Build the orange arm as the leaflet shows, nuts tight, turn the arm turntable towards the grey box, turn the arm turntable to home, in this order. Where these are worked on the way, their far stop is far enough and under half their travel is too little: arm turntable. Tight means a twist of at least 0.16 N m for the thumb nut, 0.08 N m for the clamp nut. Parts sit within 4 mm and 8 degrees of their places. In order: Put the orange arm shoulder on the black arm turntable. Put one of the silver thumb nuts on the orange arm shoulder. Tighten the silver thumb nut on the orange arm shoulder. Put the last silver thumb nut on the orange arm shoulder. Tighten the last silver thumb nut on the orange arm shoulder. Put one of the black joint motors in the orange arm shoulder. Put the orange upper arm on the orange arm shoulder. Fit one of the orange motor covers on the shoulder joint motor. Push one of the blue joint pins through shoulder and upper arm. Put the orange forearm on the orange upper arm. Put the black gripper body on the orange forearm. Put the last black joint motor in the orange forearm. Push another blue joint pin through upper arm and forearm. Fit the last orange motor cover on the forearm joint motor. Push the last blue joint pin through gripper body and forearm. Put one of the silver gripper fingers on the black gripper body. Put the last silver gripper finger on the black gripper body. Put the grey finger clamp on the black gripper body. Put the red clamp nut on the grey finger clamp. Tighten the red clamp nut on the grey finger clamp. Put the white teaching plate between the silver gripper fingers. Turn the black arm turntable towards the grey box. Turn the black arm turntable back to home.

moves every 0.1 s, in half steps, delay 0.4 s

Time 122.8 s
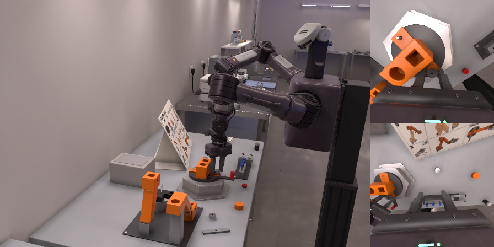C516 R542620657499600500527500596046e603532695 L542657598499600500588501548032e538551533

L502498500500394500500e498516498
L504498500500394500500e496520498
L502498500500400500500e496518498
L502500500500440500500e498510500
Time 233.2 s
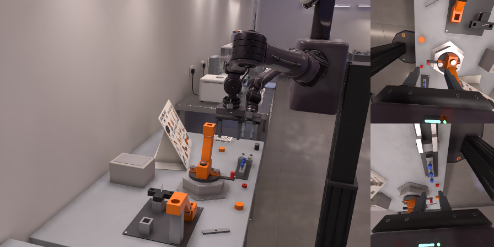C516 R582635654484583446596500472031e651541725 L551612576502600508404500527063e550516503

L522582468e528548472
L524582468504500500500
L524584468504500500503
L520586475504500500500e510532495
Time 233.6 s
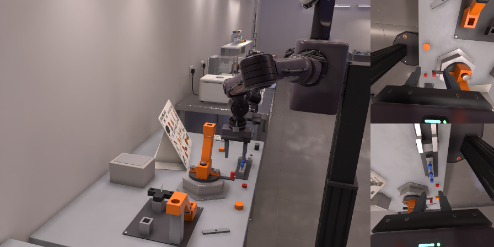C516 R582635654484583446596500472031e651541725 L557630567504599510404501527057e556530492

L515586485e498538506
L510582497e482538521
L508572507502500500494
L505556508
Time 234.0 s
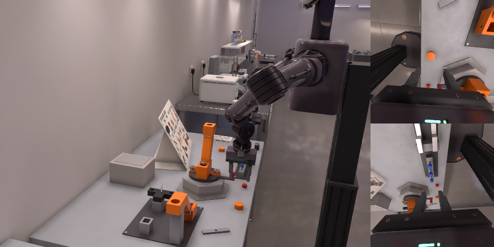C516 R582635654484583446596500472031e651541725 L561649560504599513404501527057e562538487

L504540506
L504520502500500500505
hold
hold
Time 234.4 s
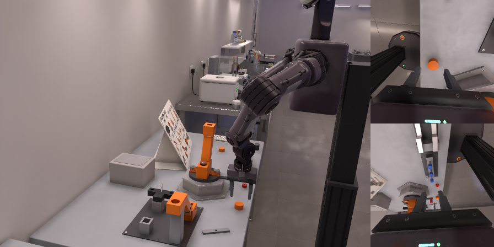C516 R582635654484583446596500472031e651541725 L563667560505599514404501527060e559547491

L500498500
hold
hold
hold
